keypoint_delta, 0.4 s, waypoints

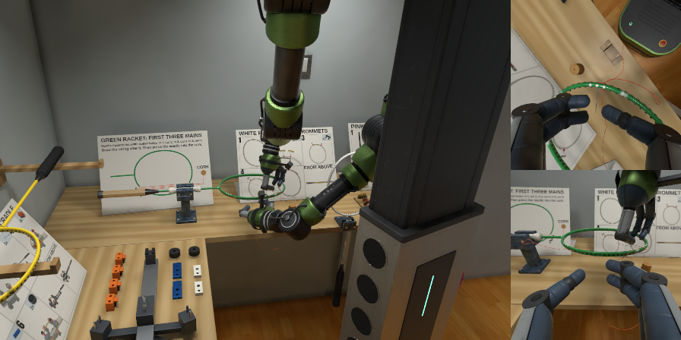R 18 651 1122, -19 24 95, 97 -10 22, 29, tips 0 -24 145, 12 22 146, -12 22 146. L 92 652 1264, 19 97 16, -54 24 -81, 14, tips 0 16 129, 12 -16 130, -12 -16 130. Base. Camera 1561, 1 42 91, 100 -3 0

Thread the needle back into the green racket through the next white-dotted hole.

R500500499505500502496500500t500500500i500500500m500500500 L500502500503499504498502497t500499501i500501500m500501500 B500500500
